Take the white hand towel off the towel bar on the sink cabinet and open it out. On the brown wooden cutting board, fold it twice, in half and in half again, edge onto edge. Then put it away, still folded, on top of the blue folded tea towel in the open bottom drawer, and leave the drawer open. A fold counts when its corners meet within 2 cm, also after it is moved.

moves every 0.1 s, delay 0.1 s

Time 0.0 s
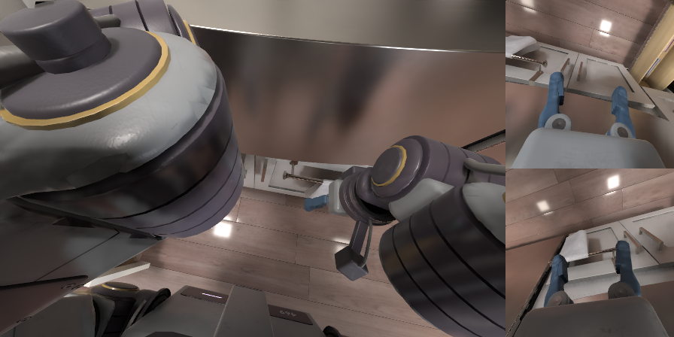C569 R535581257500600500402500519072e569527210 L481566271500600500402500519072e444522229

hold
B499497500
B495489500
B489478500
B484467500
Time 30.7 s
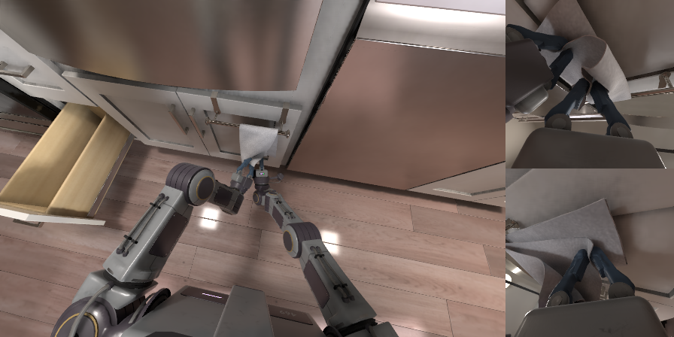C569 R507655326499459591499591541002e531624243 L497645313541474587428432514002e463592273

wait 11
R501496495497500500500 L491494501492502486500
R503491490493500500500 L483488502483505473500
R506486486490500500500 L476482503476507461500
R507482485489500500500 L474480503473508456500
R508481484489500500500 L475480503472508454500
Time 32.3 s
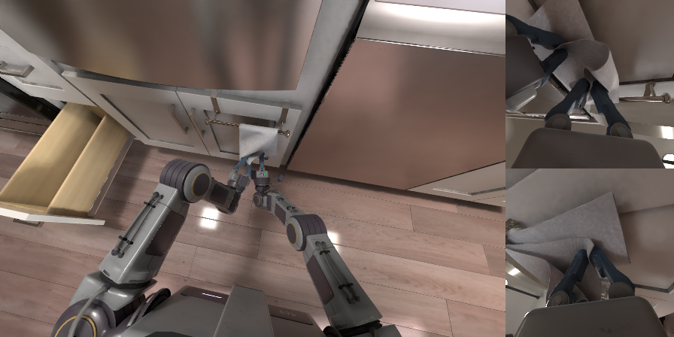C569 R507653323499464593499593536002e533616249 L493643314540478589417450525002e461587275

R508480483489500500500 L476481501472508453500
R508480483489500500500 L479482501472507453500
R508479484489501499500 L482483501472507453500
R509478486489501500500 L485483501474505455500
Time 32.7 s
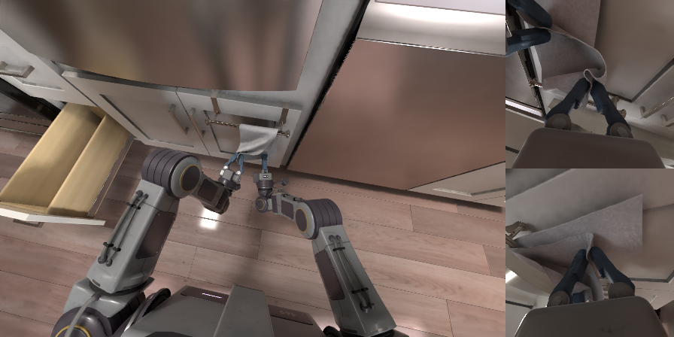C569 R509648319498474597499597526002e536600255 L486638314539485591408497539002e459576275

R509478487490501500500 L487484501476502457500
R509477487490501500500 L488485501477500459500
R508476487490501500500 L488485501478499460500
R508475487490501500500 L489486501478499461500
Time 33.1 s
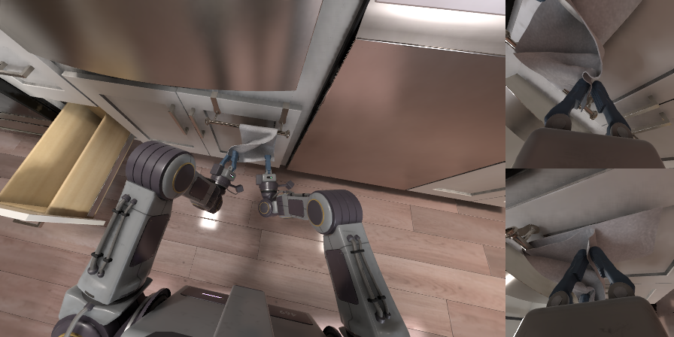C569 R512641314499487599500599513002e540588257 L481632315537494593424555534002e459566272

R508474488491501500500 L490486501478499461500
R509473489491501500500 L492487501478499461500
R509472489491501500500 L494488500479499461500
R509472489490501500500 L495488500479499461500
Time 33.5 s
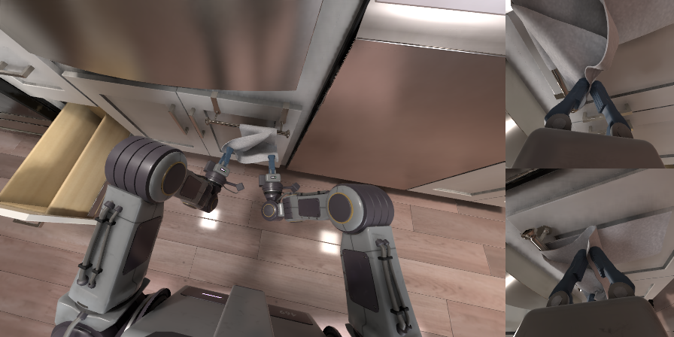C569 R515634310501498600500600502002e547578257 L478628315535501594454587516002e459559269

R509472490491501500500 L497489500480498463500
R507478493 L498492500485499472500
hold
R501494499499500500500 L499499500496500493500
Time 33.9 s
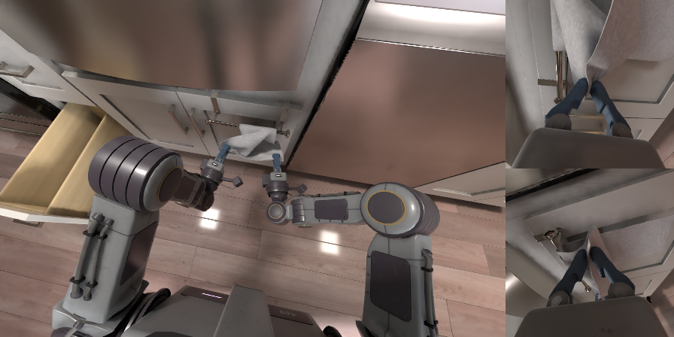C569 R517625307502508600500600492002e560572255 L477624315536507593491599496002e460553265

hold
hold
hold
hold
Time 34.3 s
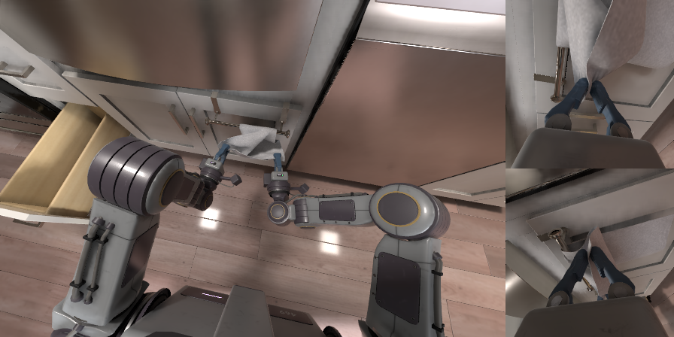C569 R518624307502508600500600492002e562572254 L477624315536509593497600492002e461552265

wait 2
L500499500
R500498500 L500497500
R500494500e503494499 L500494500e500493500
R500488500e503489499 L500489500e500488501
R500482500e502482500 L500483500e500483501
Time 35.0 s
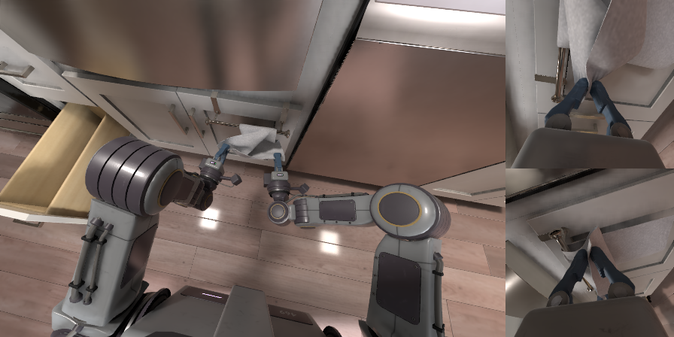C569 R518624307502508600500600492002e562572254 L477624315536509593497600492002e461552264

R500478500e502478500 L500477500e500477500
R500472500e503474499 L500472500e499472499
R500467500e506472498 L500467500e498467497
R500467500e505472499 L500468500e499468498
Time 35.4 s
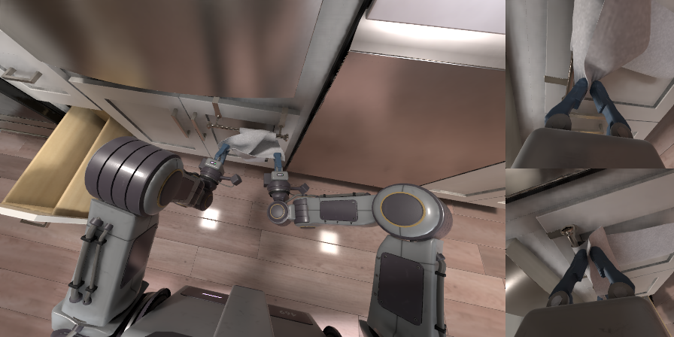C569 R518623307502508600500600492002e563571254 L477623315536509593497600492002e461552264

R500470500e502472499 L500469500e500469499
R500472500e499472500 L500471500e500471500
R500472500e499472500 L500471500e500471500
R500472500e500473500 L500473500e500473500
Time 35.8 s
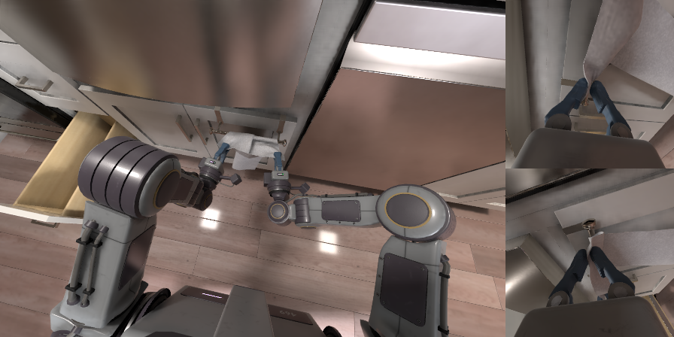C569 R518622307502508600500600492002e564571254 L477622315536509593497600492002e461551264

R500473500e500474500 L500473500e500473500
R500474500e500474500 L500474500e500474501
R500474500e499473500 L500474500e501474501
R500472500e501472500 L500472500e500472500
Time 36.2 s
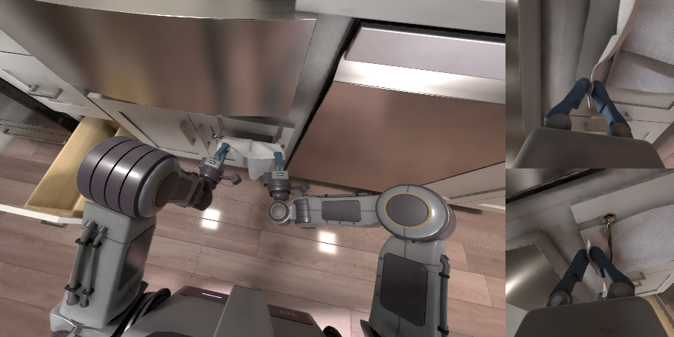C569 R518622307502508600500600492002e564571254 L477622315536509593497600492002e461550264

R500472500e501472500 L500472500e500472500
R500472500e501472500 L500472500e500472500
R500473500e500472500 L500472500e500472501
R500471500e500471500 L500471500e500471500
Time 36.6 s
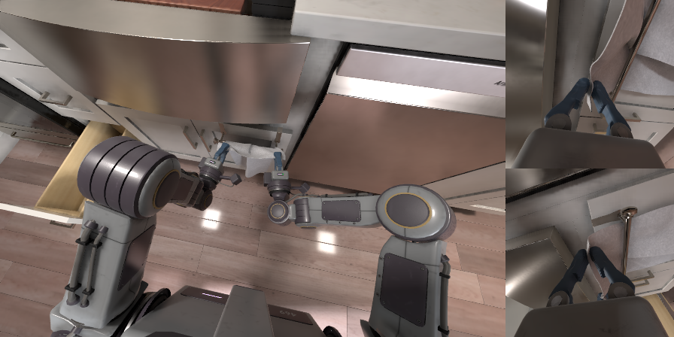C569 R518622307502508600500600492002e564571254 L477622315536509593497600492002e461550264

R500471500e500471500 L500471500e500471500
R500472500e499472500 L500472500e500472500
R500472500e500472500 L500472500e500472500
R500472500e499472500 L500472500e500472500
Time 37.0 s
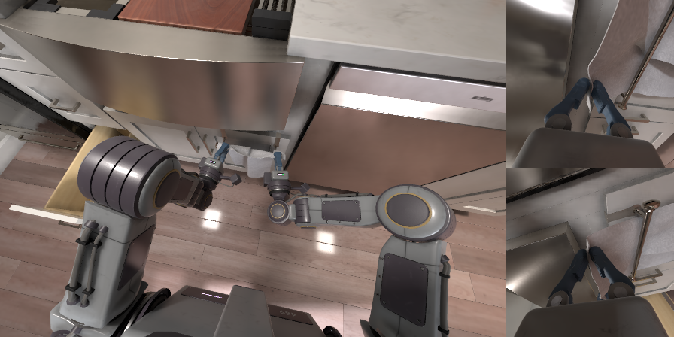C569 R518622307502508600500600492002e564571254 L477622315536509593497600492002e461551264

R500471500e501472500 L500472500e500472500
R500471500e501472500 L500472500e500472500
R500472500e500472500 L500472500e500472500
R500473500e500472500 L500472500e500472500
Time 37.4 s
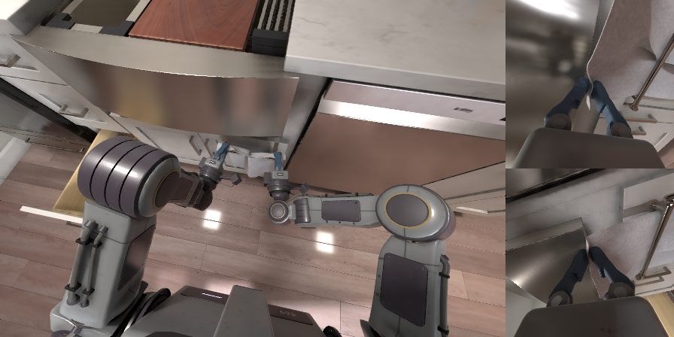C569 R518622307502508600500600492002e564571254 L477622315536509593497600492002e461551264

R500473500e500472500 L500472500e500472500
R500473500e499472500 L500472500e501473501
R500471500e500472500 L500472500e501472500
R500472500e500472500 L500472500e500472500
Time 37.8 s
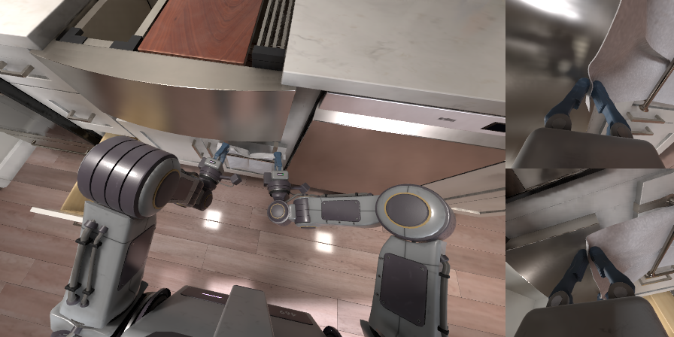C569 R518622307502508600500600492002e564571254 L477622315536509593497600492002e461551264

R500473500e499472500 L500473500e500473501
R500476500e496472501 L500476500e501476503
R500481500e495476502 L500481500e502481504
R500487500e496483501 L500487500e502487503
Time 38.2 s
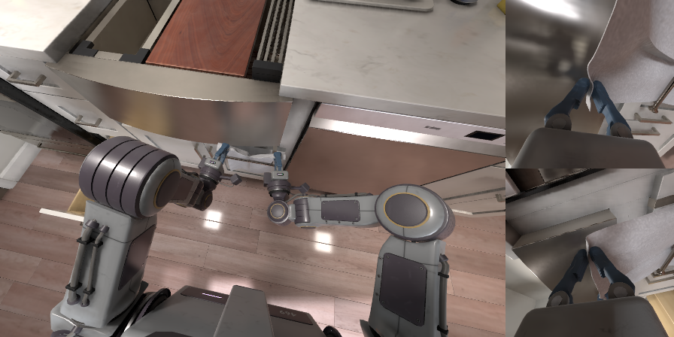C569 R518623307502508600500600492002e564571254 L477623315536509593497600492002e461551264

Re498491501
hold
hold
hold
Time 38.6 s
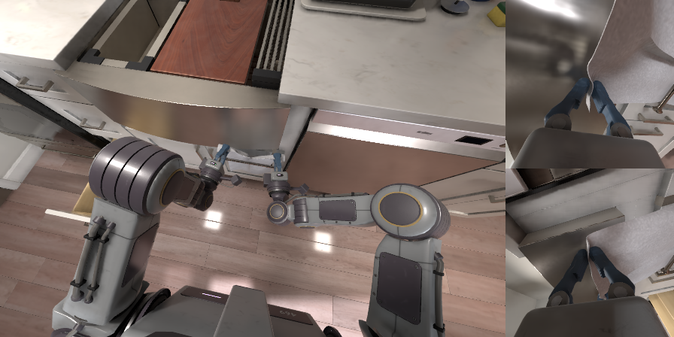C569 R518624307502508600500600492002e562572254 L477624315536509593497600492002e461553265

hold
L500499500
hold
R500499500 L500499500
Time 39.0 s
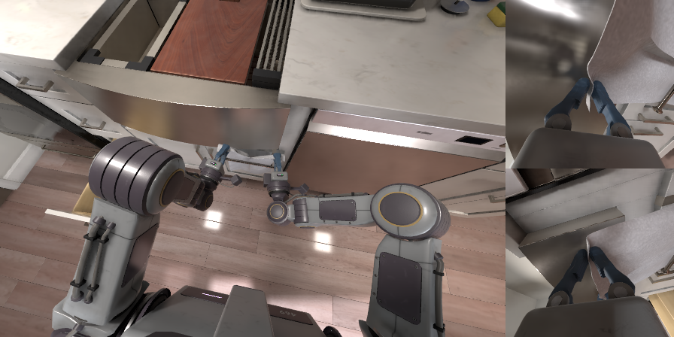C569 R518624307502508600500600492002e562572254 L477624315536509593497600492002e461553265

R500497500 L500497500
R500493500e501494500 L500493500e500493500
R500487500e500488500 L500487500e500487500
R500481500e499481500 L500482500e500481501
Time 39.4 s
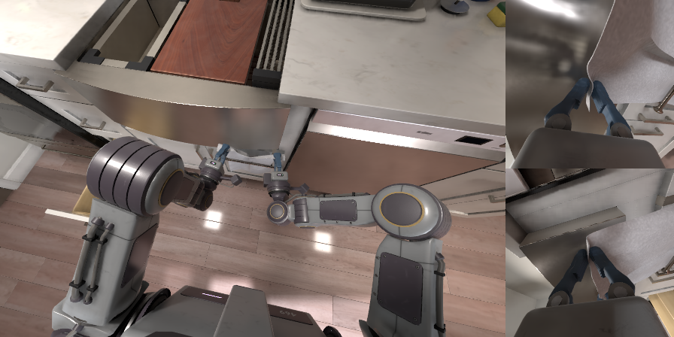C569 R518624307502508600500600492002e563572254 L477624315536509593497600492002e461552264

R500476500e500476500 L500476500e500476500
R500471500e502473499 L500471500e499471499
R500466500e505471498 L500466500e498466497
R500467500e505471499 L500467500e499467498
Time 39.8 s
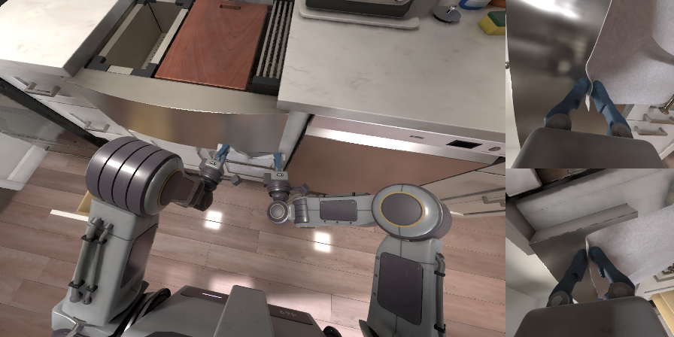C569 R518624307502508600500600492002e563572254 L477624315536509593497600492002e461552264

R500468500e503471499 L500468500e499468498
R500470500e502471500 L500470500e500470499
R500470500e501471500 L500470500e500470499
R500472500e500472500 L500471500e500472500
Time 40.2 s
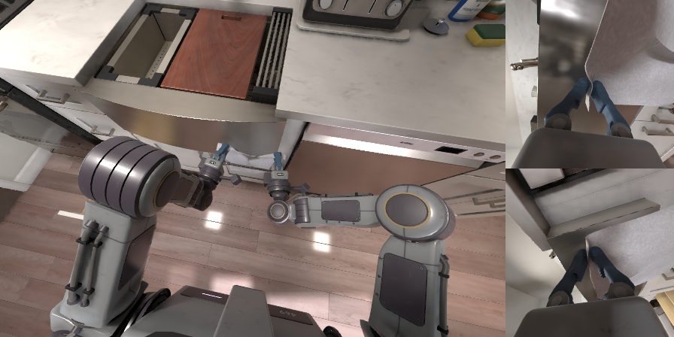C569 R518622307502508600500600492002e564571254 L477622315536509593497600492002e461551264

R500473500e499472500 L500473501e500473501
R500472500e500472500 L500472501e500472500
R500472500e500472500 L500472500e500472500
R500472500e500472500 L500472500e500472500
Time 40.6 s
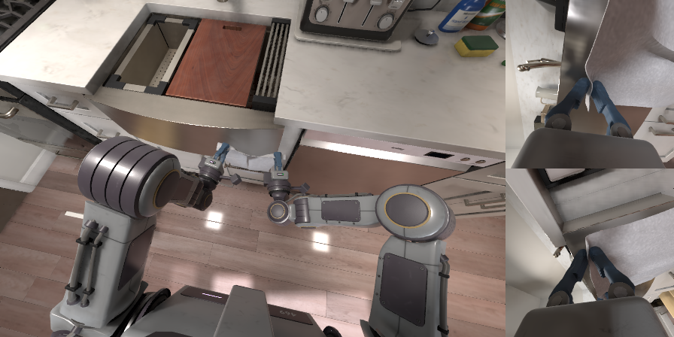C569 R518622307502508600500600492002e564571254 L477622315536509593497600492002e461551264

R500473500e500472500 L500472500e500472500
R500473500e499472500 L500473500e501473501
R500471500e501472500 L500471500e500471500
R500471500e501472500 L500471500e500471500
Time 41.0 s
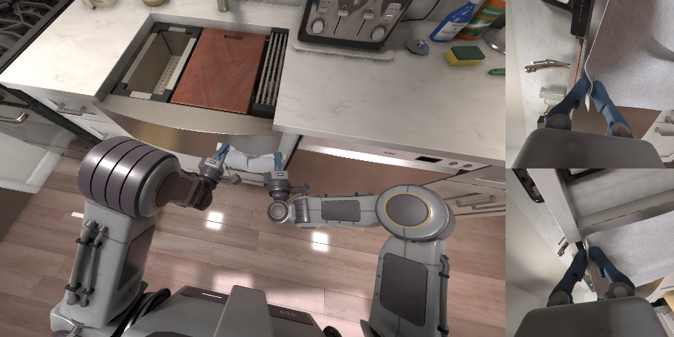C569 R518622307502508600500600492002e564571254 L477622315536509593497600492002e461551264

R500471500e500472500 L500471500e500472500
R500471500e500472500 L500471500e500471500
R500472500e500472500 L500472500e500472500
R500473500e499472500 L500473500e500473501
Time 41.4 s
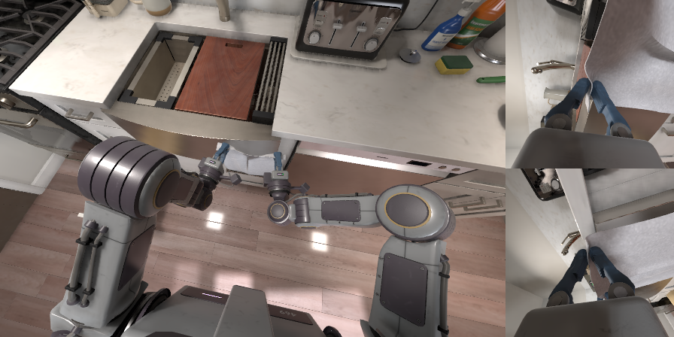C569 R518622307502508600500600492002e564571254 L477622315536509593497600492002e461551264

R500473500e499472500 L500473500e500473501
R500472500e500472500 L500472500e500472501
R500471500e501472500 L500471500e500471500
R500471500e501472500 L500471500e500472500
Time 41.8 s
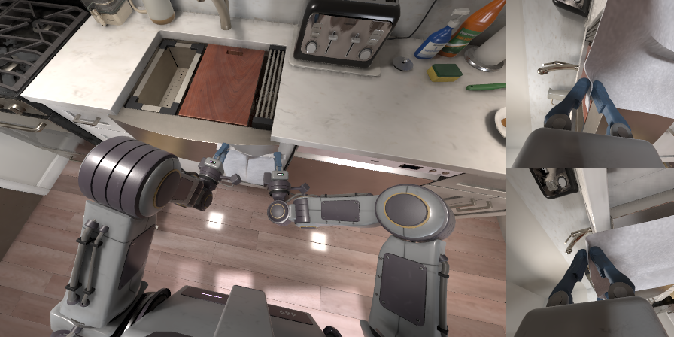C569 R518622307502508600500600492002e564571254 L477622315536509593497600492002e461551264

R500472500e500472500 L500472500e500472500
R500472500e500472500 L500472500e500472500
R500472500e500472500 L500472500e500472500
R500472500e500472500 L500472500e500472500
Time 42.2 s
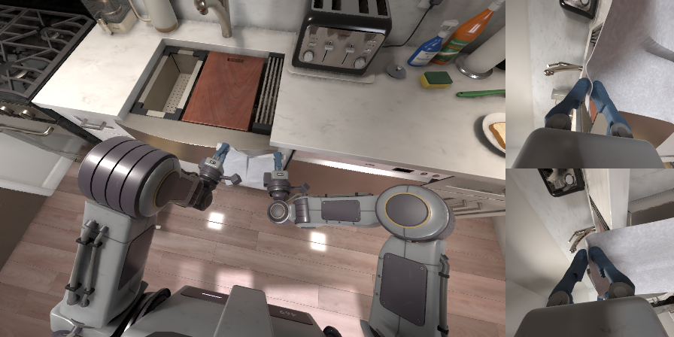C569 R518622307502508600500600492002e564571254 L477622315536509593497600492002e461551264

R500474500e499472501 L500474500e501474501
R500478500e495473502 L500478500e502478504
R500483500e495479502 L500483500e502483503
Re497487501 Le501489502
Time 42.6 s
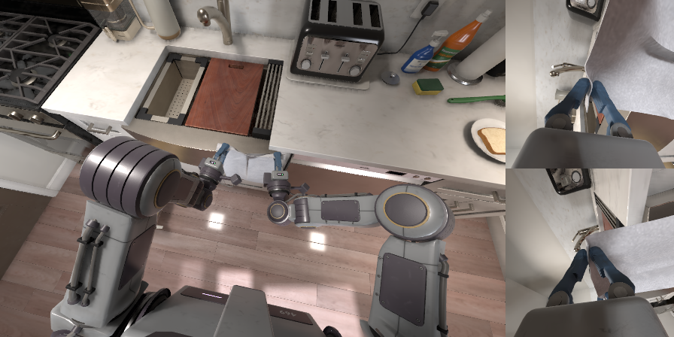C569 R518623307502508600500600492002e563570254 L477623315536509593497600492002e461550264

L500495500
hold
hold
hold
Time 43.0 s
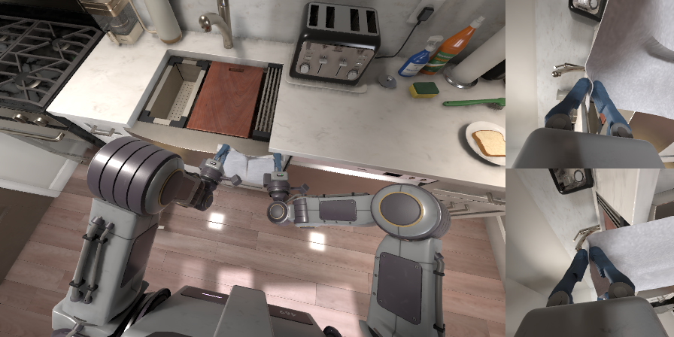C569 R518624307502508600500600492002e562572254 L477624315536509593497600492002e461552265

hold
hold
hold
hold
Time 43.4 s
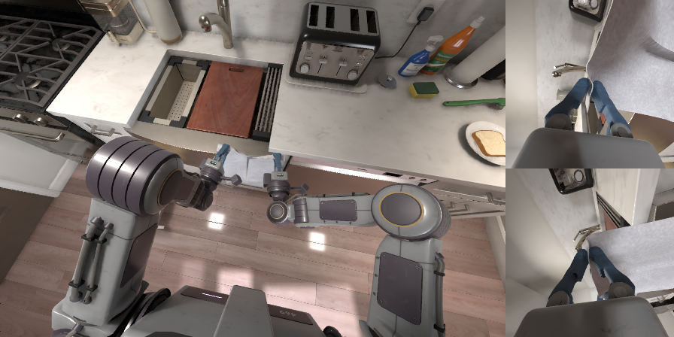C569 R518624307502508600500600492002e563572254 L477624315536509593497600492002e461552265

hold
hold
hold
hold
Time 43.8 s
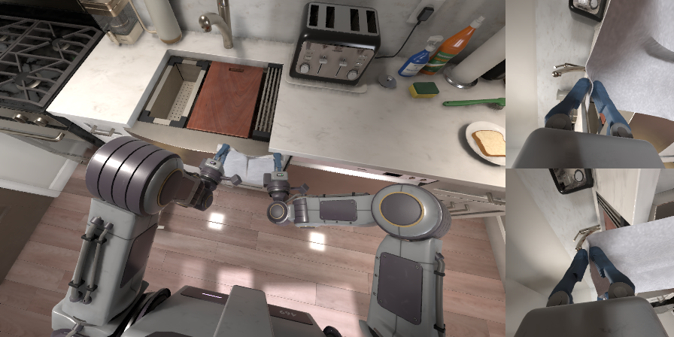C569 R518624307502508600500600492002e563572254 L477624315536509593497600492002e461552265

hold
hold
hold
hold
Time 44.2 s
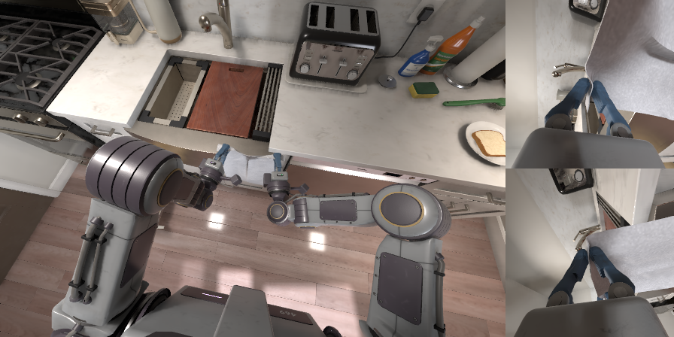C569 R518624307502508600500600492002e563572254 L477624315536509593497600492002e461552265

hold
hold
hold
hold
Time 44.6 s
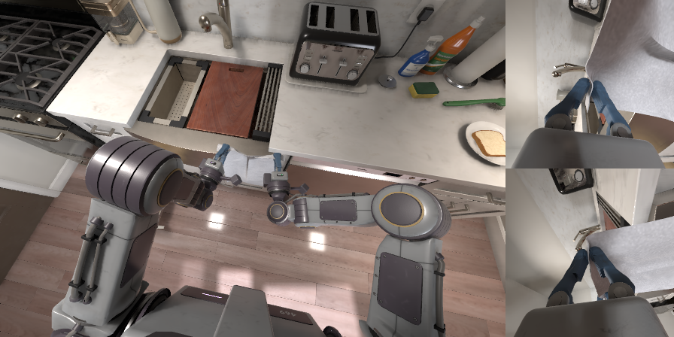C569 R518624307502508600500600492002e563572254 L477624315536509593497600492002e461552265

R507483508498500500500 L507483508498500500500
R513466515497500501500 L513467515497500501500
R519451522496500501500e573529472 L520452522496500501500
R521444524497499501500e569545467 L523445523496501501500
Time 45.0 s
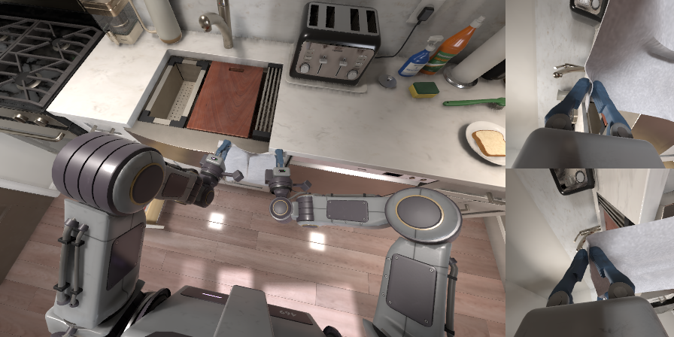C569 R519619309503511599500599489002e569573252 L479619317535510593496599490002e456549264

R521441525497499500500e550556470 L521440523497501501500
R523440524497500499500e528559479 L517437524497501501500
R523439524497501499500e504548492 L513436523497500501500e458495487
R522440523497501500500e488527504 L509437522497499501500
